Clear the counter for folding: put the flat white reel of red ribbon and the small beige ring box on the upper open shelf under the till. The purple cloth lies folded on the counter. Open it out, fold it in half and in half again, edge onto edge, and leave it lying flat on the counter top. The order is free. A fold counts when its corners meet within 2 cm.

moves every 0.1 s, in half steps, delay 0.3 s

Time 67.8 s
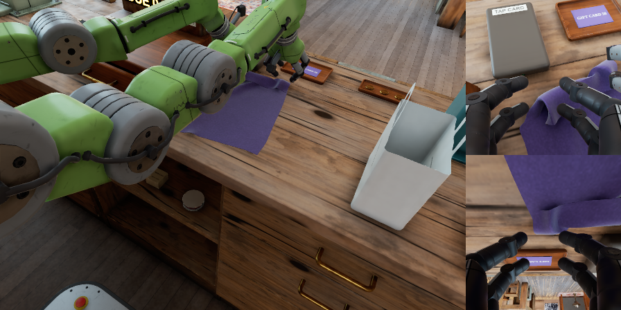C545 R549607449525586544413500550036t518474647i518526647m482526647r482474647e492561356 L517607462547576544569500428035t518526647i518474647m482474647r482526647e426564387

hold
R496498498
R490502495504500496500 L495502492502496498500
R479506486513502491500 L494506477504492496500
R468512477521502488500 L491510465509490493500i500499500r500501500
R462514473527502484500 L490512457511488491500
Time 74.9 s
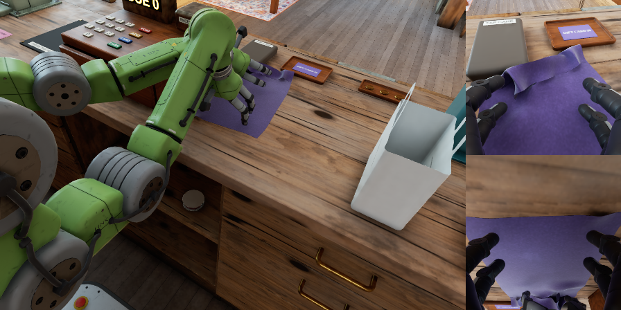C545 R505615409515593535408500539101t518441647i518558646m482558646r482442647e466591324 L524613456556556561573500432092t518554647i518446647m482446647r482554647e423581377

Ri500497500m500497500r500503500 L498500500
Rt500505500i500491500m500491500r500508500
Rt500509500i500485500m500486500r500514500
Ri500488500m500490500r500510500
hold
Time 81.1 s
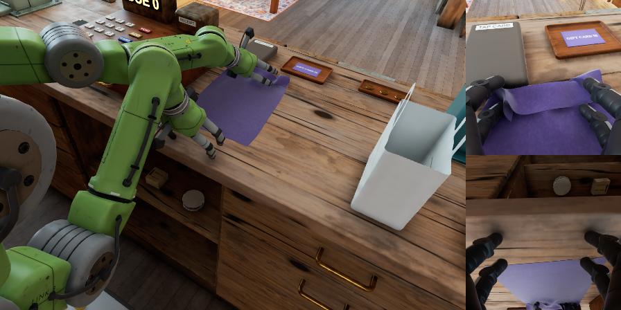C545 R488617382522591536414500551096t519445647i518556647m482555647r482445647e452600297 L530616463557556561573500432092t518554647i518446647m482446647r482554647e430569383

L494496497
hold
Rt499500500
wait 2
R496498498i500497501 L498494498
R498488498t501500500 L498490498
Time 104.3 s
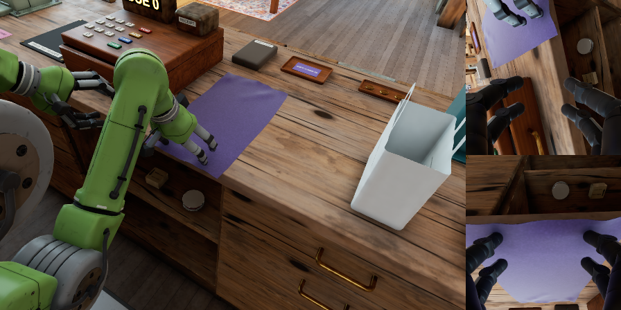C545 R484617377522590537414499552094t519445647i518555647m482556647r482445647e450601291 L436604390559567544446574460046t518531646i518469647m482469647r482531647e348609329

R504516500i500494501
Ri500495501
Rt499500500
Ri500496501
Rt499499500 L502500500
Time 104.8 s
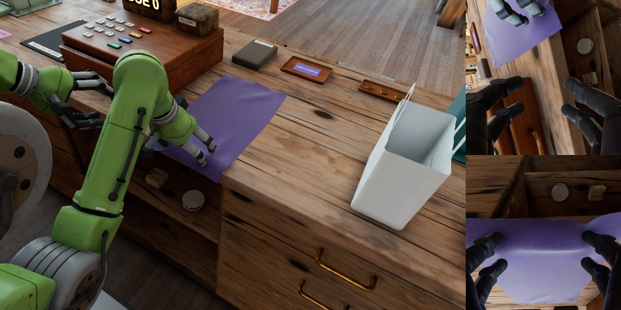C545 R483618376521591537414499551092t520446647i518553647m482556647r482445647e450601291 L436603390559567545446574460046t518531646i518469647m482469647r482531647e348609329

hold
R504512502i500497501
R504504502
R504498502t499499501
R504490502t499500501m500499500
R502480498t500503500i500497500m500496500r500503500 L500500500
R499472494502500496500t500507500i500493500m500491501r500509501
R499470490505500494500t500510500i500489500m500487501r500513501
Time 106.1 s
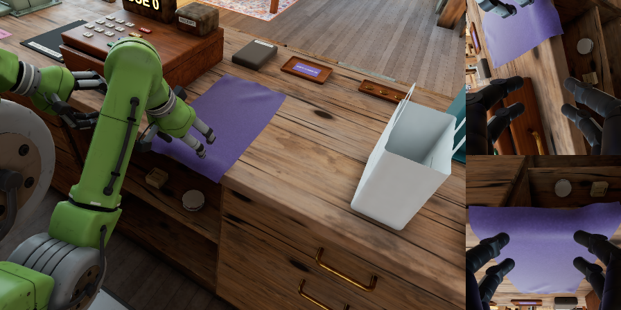C545 R484610375526589538413503550079t518450647i518545647m482547647r482453647e449598290 L436603390559567544446574460046t518531646i518469647m482469647r482531647e348609329

R508500477494474475500t500503500i500497500m500497500r500502500
R508498477492474475500t500506500i500491500m500491500r500508500e492512471 Le500498500
R508498477492474475500t500503500i500498500m500498500r500502500
R510498477494476475500i500498500m500497500r500503500
R510498477494476475500t500506499i500492499m500492499r500508499 L507502495502498498500
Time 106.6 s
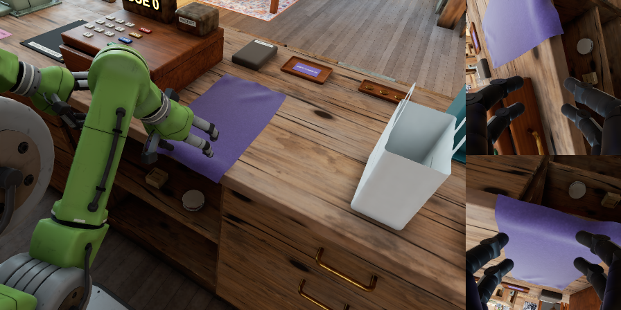C545 R487609369535584541407525529076t518453647i518544646m482545646r482454647e447598281 L436603390559567544446574460046t518531646i518469647m482469647r482531647e348608329

R510500477492474475500t500501500i500499500m500499500r500501500 L519506488
R508500477492474475500t500505500i500493500m500494500r500506500 L530512483502498498500
R510498477494476475500t500501501i500500501m500500501r500500501 L538514477502496496500
R510498477494476475500t500501500i500499500m500499500r500501500 L542516474502494496500
R510500477494474475500t500505499i500494499m500493499r500507499 L545516472502494496500
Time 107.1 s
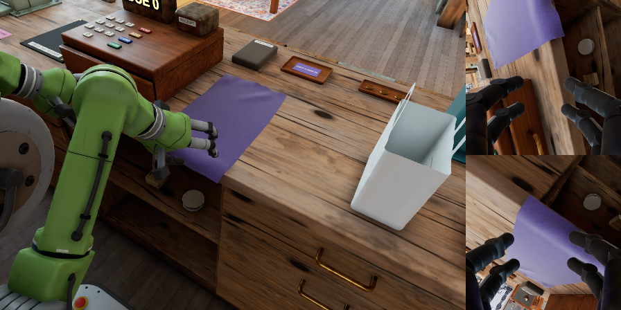C545 R490608363544578545412547504064t518458646i518538646m482538646r482461646e444600271 L439604388559566546447575460046t518531646i518469647m482469647r482531647e347609331

R508502479494474475500t500503500i500499500m500499500r500502500 L545516472502496496500
R510504481492476473500i500497500m500498500r500503500 L545516472504496496500
R507510485492478473500t500505500i500493499m500493499r500507499 L542518474504494496500
R507516493494478471500t500501500i500499500m500499500r500502500 L542522476503494494500
R506520497494478471500t500505499i500494499m500494499r500506499 L538526477503496494500
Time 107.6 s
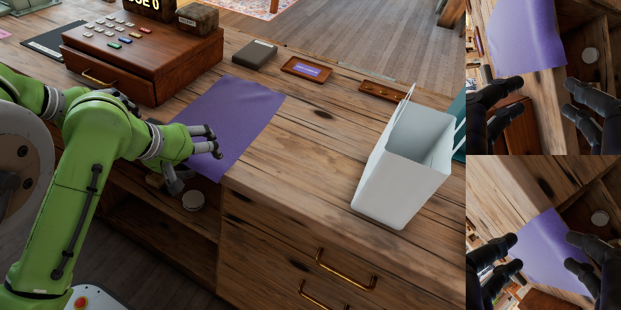C545 R492608357549570552427566480055t518463646i518533646m482534646r482466646e439599259 L451609381559563550452577459046t518531646i518469647m482469647r482531647e351611338

R504522496494480471500t501500500i500502501m500502501r500499501 L534530481502496496500
R502524496494482473500t500501500i500499500m500499500r500501500 L525530488502496498500
R502526498496482476500t500501501i500503501m500503501r500497501 L517526493502498498500
R502530500497488484500r500498500 L508524497
R502534502499496492500 L502522500
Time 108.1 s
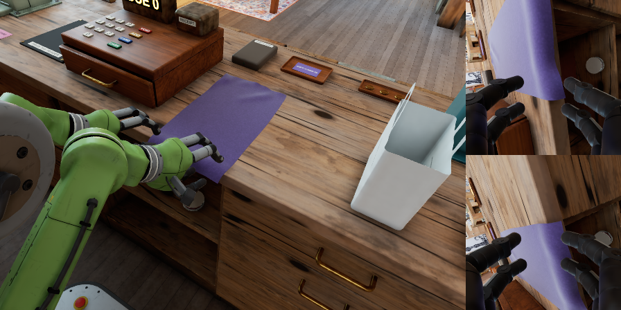C545 R495613355556559558453580463047t519467646i518529646m482530646r482470646e435599249 L461616376558560556457580459046t518531646i518469647m482469647r482531647e357614340

R502534504 L500516504
R502532504 L500514504
R502522502 L500510502
Re497542508 L500504500
R500502500
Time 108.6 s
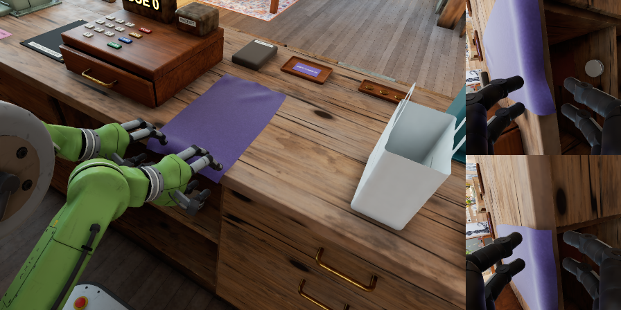C545 R495621356557555561464584459047t518468647i518531647m482532647r482468646e434600246 L463621375558559556458581459046t518531646i518469647m482469647r482531647e356614340

hold
Re499540508
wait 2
R502500504 L500500500
L502500500
Re499542510
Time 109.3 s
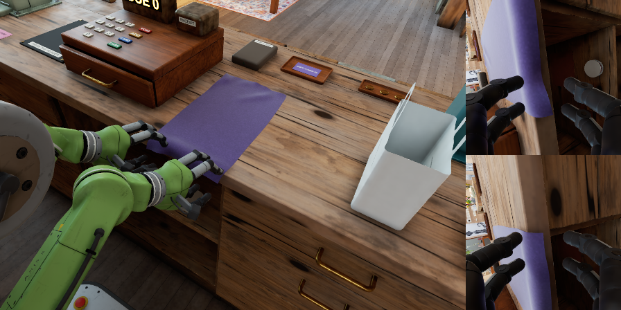C545 R496623356557555561464584459047t518468647i518531647m482532647r482468646e434600246 L463622375558559556458581459046t518531646i518469647m482469647r482531647e356614340

Re499540508
Re499540508
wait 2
R503502508500498502500t500499500i500502500m500501500r500499500 L499506510t500502500i500498500m500498500r500502500
R507504517500498504500t500498500i500503500m500502500r500498500 L500512520t500503500i500497500m500497500r500503500
R510502523t500496500i500504500m500504500r500496500e501528530 L506510525t500504500i500496500m500496500r500504500e498500498
R512502523 L512504525e512502497
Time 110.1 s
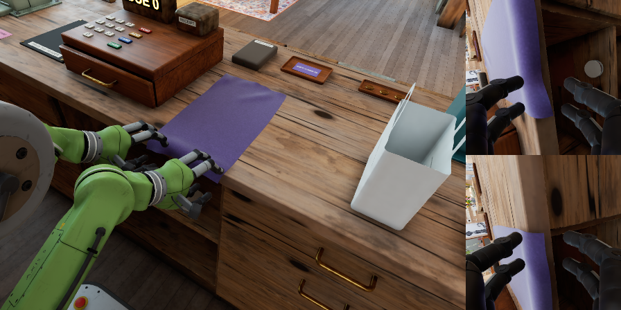C545 R496623357557555561464584459048t518468647i518531647m482532647r482468646e433601248 L464622376558559556458581459046t518531646i518469647m482469647r482531647e356615340

R512500521 L512500523
R511496517t500501500i500499500m500499500r500501500 L511496517t500499500i500501500m500501500r500499500
R505494508t500506499i500493499m500493499r500507499 L505494508t500495499i500507499m500507499r500493499
R500494502t500503500i500498500m500498500r500502500 L500492502t500498500i500502500m500502500r500498500
R498492500t500502500i500497500m500497500r500502500 L498490498t500498500i500502500m500502500r500498500
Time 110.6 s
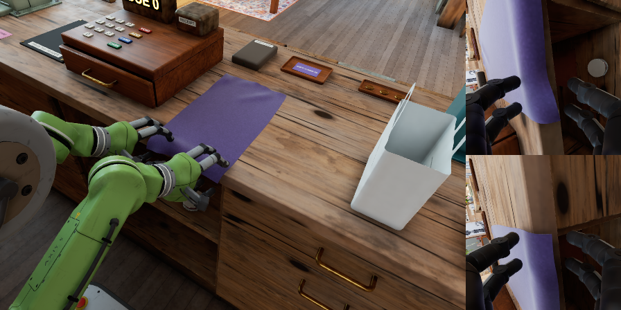C545 R499624362556556562463583458055t518464647i518535647m482535647r482465646e435606255 L466624382558559556457581459054t518535646i518465646m482465647r482535647e359615339

R496490498t500506499i500492499m500492499r500507499 L496490498t500495500i500507499m500507499r500493499
R496490498t500501500i500499500m500499500r500500501 L496490498t500496500i500503500m500503500r500497500
R498490498t500504499i500495499m500495499r500505499 L496492498i500504500m500505500r500495500
R498490498t500501501i500499501m500499501r500501501 L498492498i500500501m500500501r500500501
R496492496t500501500i500498500m500498500r500502500 L496492496t500499500i500502500m500502500r500498500
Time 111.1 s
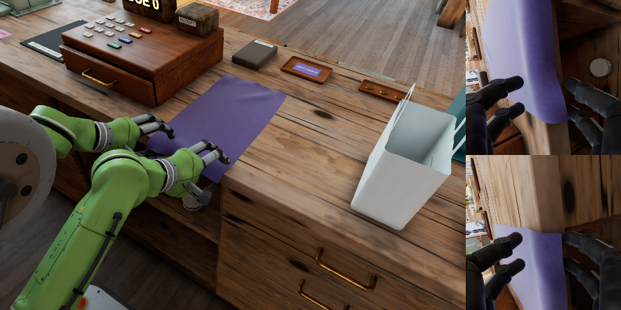C545 R499622363556556561463583458041t518471646i518528646m482528646r482471646e435606256 L466622383558559556457581459042t518530646i518472646m482472646r482528646e359615339

R494494495t500505499i500493499m500493499r500507499 L496492496t500495499i500507498m500507498r500493498
R496494496t500504500i500496500m500496500r500504500 L496494498t500496500i500504500m500505500r500495500
R496494496t500504501i500496501m500496501r500504501 L496494498t500496501i500503501
R496496498t500503501i500497501m500497501r500503501 L496494496t500497501i500502501m500502501r500498501
R496496498t500505500i500496500m500496500r500504500 L496496496t500496500i500504500m500504500r500496500
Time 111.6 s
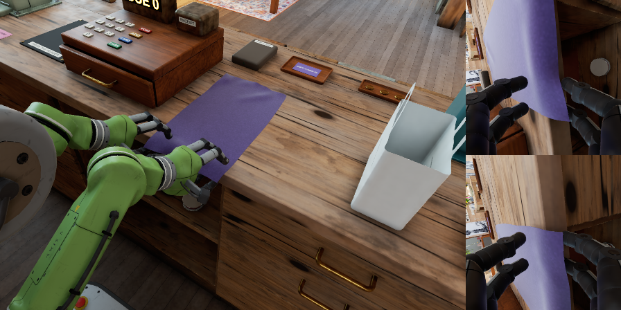C545 R499620362556556562463583458033t518475646i518523646m482524646r482476646e435605255 L466620382558559556458581459033t518526646i518477645m482477645r482523645e359614339

R496496496t500506500i500495500m500495500r500505500 L494498495t500495500i500505500m500504500r500496500
R496498496t500505500i500495500m500495500r500505500 L494500495t500495500m500504500r500496500
R494500495500498500500t500505500i500495500m500495500r500505500 L496500496t500495500i500504500m500504500r500496500
R494502495t500505500i500495500m500495500r500505500 L496500496t500495500i500505500m500504500r500496500
R496502496t500503499i500496499m500496499r500503499 L496500496t500495500m500504500r500496500
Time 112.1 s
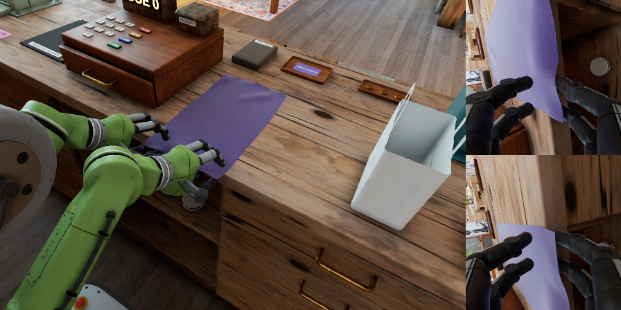C545 R498619361556556562463583459020t518482647i518518647m482518647r482481647e435605254 L465619381558559556458581459022t518519646i518481646m482482646r482519646e358614339

R496502496t500506498i500491497m500491497r500509497 L496502496t500495500i500505500m500504500r500496500
R496502496t500505500i500496500m500496500r500504500 L496504498t500495500i500505500m500504500r500496500
R498502498t500503501i500497501m500497501r500503501 L496504498t500495500i500505500m500504500r500496500
R498502500t500503501i500498501m500498501r500502501 L496502498t500495500i500505500m500504500r500496500
R498502500t500504500i500496500m500496500r500504500 Lt500495500i500505500m500504500r500495500
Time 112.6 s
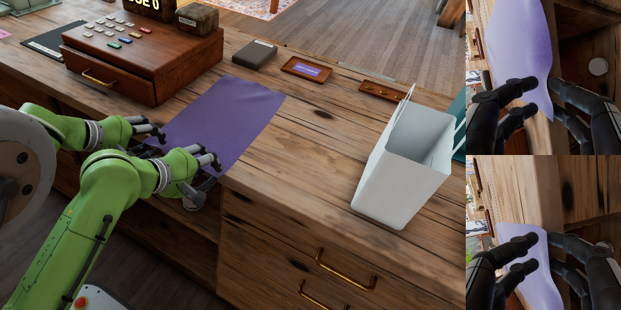C545 R497620360555556562463583458004t518489645i518509645m482510645r482489645e434604252 L464620380558559556458581459008t518511647i518487646m482487646r482513646e357614339

Rt500505500i500495500m500495500r500504500 Lt500495500i500505500m500504500r500495500
Rt500506500i500495500m500495500r500504500 L500500500t500494500i500506500m500505500r500495500
Rt500507500i500494500m500494500r500506500 Lt500494499i500507499m500505500r500495500
Rt500505499i500495499m500493499r500507499 Lt500496499i500504499m500506500r500494500
Rt500503498i500497498r500508499 Lt500497498i500504498m500507499r500493499
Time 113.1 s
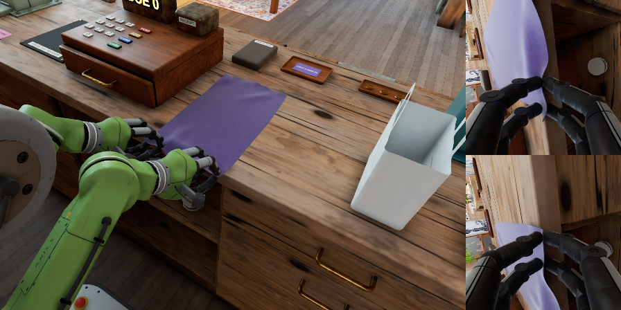C545 R496620360555556562463583458000t518493648i518508648m482507647r482491647e434604252 L463620379558559556458581459000t518506648i518492648m482492647r482508647e356614339

Rt500509496i500490496m500491496r500509496 Lt500492497i500511496m500508496r500492496
Rt500514494i500483492m500485492r500515492 Lt500488494i500518492m500515492r500485492
Rt500517492i500478489m500479488r500521488 Lt500484493i500523489m500520489r500480489
Rt500517492i500477489m500479489
R500498500500500500500 Lt500485493
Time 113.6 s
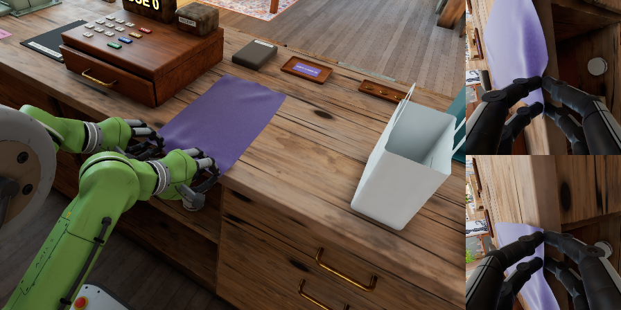C545 R497620360555556562463583458000t518495648i518508648m482506648r482492648e434604252 L463620379558559556458581459000t518504648i518492648m482494648r482506648e357614339

hold
hold
hold
Rr500521490
hold
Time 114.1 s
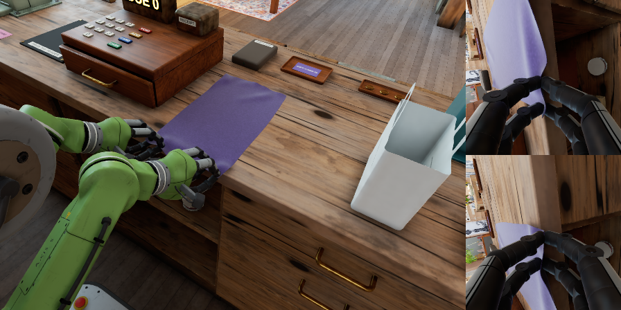C545 R497620360555556562463583459000t518496648i518507648m482504647r482492648e434604252 L463620379558559556458581459000t519503648i518492649m482494647r482505647e357614339

hold
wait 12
R500492500 L500492500500498498500
R500484500500502500500e505506508 L500484502
R502476504e509514517 L502476504500500500500
R503472506498502502500e510518527 L503472506498500502500
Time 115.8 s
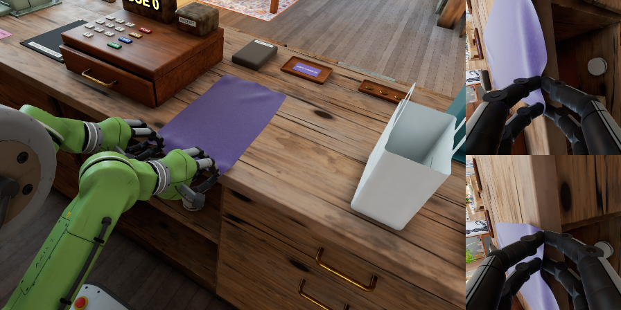C545 R497619360555556562463583458000t518496648i518507648m482504647r482492648e434604252 L463619379558558557458581459000t519503648i518492649m482494647r482505647e357614339

R505466510496500504500e512520541 L507466511498500502500
R509462515496500504500e514518549 L509462515498500502500
R509462515496500504500 L509464515498500502500
R507468513496500504500 L507470513498500504500
R503482508 L503482506
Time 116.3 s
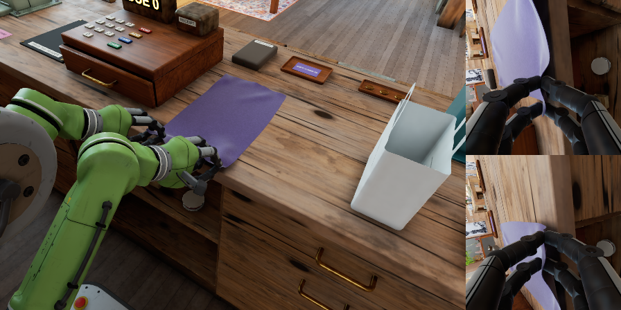C545 R498611362555558560461582457000t518497648i518507648m482503647r482493647e437609260 L465611382558560556458580458000t519503648i518492649m482494647r482505647e363613340

L500492502
hold
R498498498
hold
hold
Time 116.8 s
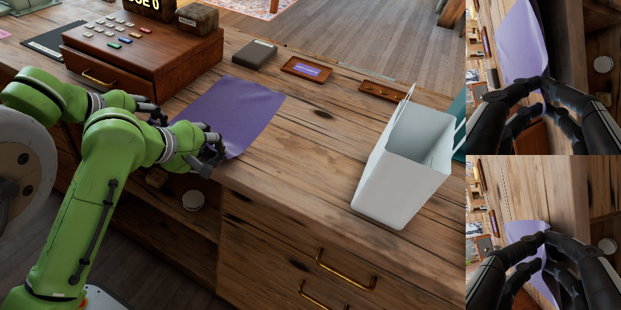C545 R499607364554560559460580456000t518497648i518507648m482503647r482493648e439609266 L466607383557561555456579457000t519503648i518492649m482494647r482505647e367612340

hold
hold
hold
hold
hold
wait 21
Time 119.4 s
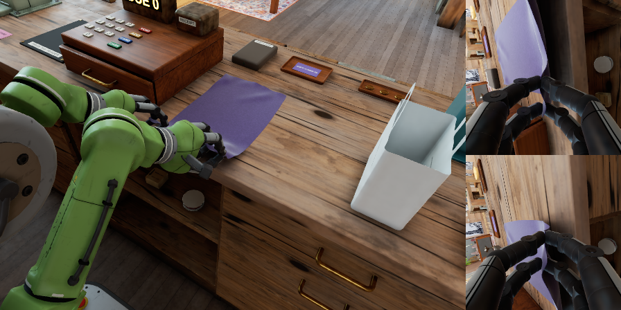C545 R499607364554560559460580456000t518497648i518508649m482503647r482493648e439609266 L466607383557561555456579457000t519503648i518492649m482494647r482505647e367612340

hold
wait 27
R509482515498500504500 L509482513498500502500
R517464530493500505500 L518462528496500504500
R524448542489500507500 L522448542493500507500
R528440551489500509500 L528442551491500509500
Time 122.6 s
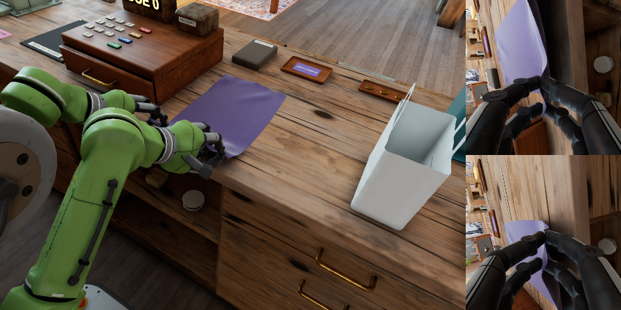C545 R500606365553561559459579455000t518497648i518508649m482503647r482493648e440609269 L467606384556562555456579457000t519503648i518492649m482494647r482505647e369611340

R531438557489500511500 L531440557491500507500
R533444561489498511500 L533444559493500507500
R534452565491498509500 L535452563493500507500
R536462567493498507500 L536460567493500505500i500523488
R540468570493498505500 L538468572493500505500
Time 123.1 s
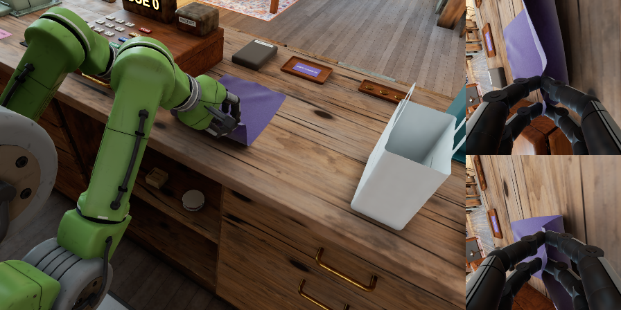C545 R508591379547571552452570447000t518497648i518508649m482503647r482493648e453601297 L475592398552570550450572451000t519503648i518492649m482494647r482505647e389601348

R540474572493498505500 L540476572493500505500
R540484574493498505500 L540486572495500506500
R541496576493498505500 L540494574495500506500
R541506576492496505500 L540504574493498505500
R540514574491496507500 L540514572493498505500
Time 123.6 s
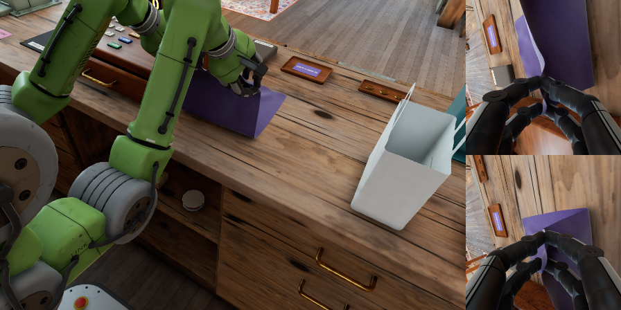C545 R519584399541578547448562441000t518497648i518508649m482503647r482492648e466587320 L486584418547576545446565447000t519502648i518492649m482494647r482505647e405587362

R538524570493496507500 L538524568495498506500
R535530563495496506500 L533530561496498504500
R527540553493494505500e516492523 L526538550496498504500e525490534
R520546544493494505500e521490532 L520546542496498504500e515500517
R517552536496496504500e518500526 L515552531496498504500
